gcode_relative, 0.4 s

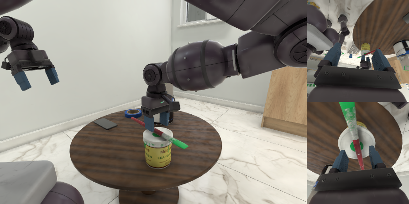R 437 -321 575, 0 1 -100, -60 80 1, 57. L 469 63 724, -14 -31 -94, 91 -43 0, 84. Camera -69 -290 816, 95 -4 -30, -4 -100 -2

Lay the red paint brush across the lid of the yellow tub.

T1 G91 G1 X0.3 Y-0.2 Z55.6 A0.0 B0.0 C0.0 S59.7
